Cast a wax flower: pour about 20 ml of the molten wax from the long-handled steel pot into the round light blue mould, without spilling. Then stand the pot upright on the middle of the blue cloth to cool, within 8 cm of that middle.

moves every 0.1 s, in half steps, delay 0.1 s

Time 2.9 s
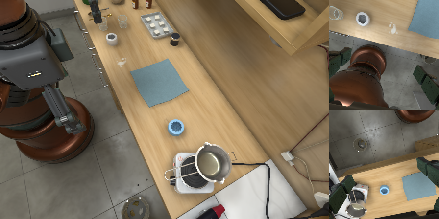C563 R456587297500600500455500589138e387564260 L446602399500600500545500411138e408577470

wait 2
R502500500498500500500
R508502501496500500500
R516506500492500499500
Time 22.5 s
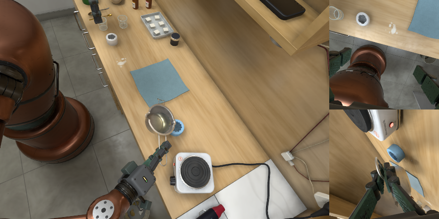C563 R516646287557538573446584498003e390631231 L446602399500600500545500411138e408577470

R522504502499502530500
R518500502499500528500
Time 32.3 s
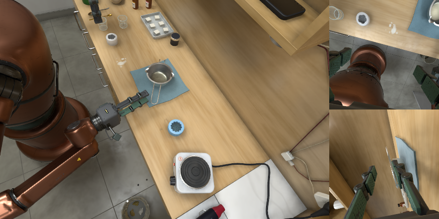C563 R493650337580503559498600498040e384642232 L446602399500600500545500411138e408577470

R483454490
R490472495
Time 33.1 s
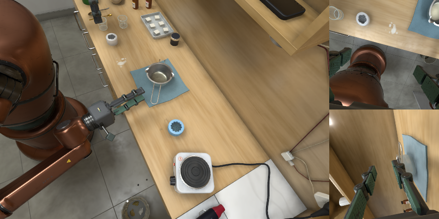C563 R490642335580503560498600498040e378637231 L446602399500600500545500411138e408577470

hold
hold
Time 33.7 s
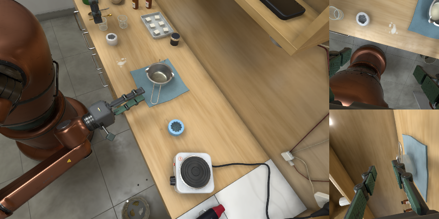C563 R490642335580503560498600498040e378637231 L446602399500600500545500411138e408576470

hold
hold
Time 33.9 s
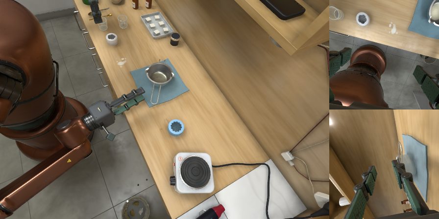C563 R490642335580503560498600498040e378637231 L446602399500600500545500411138e408577470

hold
hold
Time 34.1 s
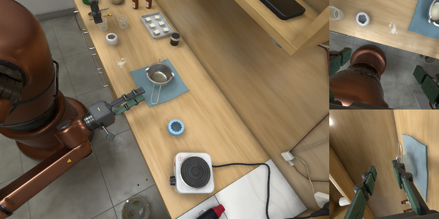C563 R490642335580503560498600498040e378637231 L446602399500600500545500411138e408577470

hold
hold
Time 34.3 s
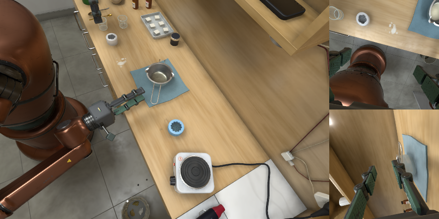C563 R490642335580503560498600498040e378637231 L446602399500600500545500411138e408577470

hold
hold
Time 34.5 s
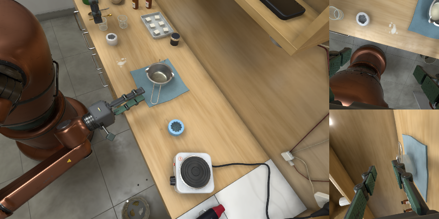C563 R490642335580503560498600498040e378637231 L446602399500600500545500411138e408577470

hold
hold
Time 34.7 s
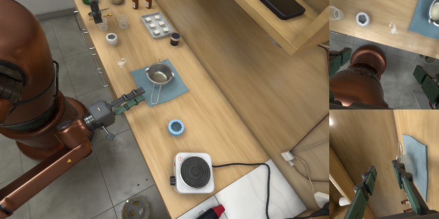C563 R490642335580503560498600498040e378637231 L446602399500600500545500411138e408577470

hold
hold
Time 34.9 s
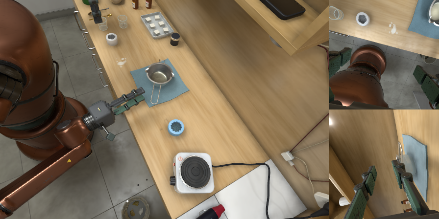C563 R490642335580503560498600498040e378637231 L446602399500600500545500411138e408577470

done
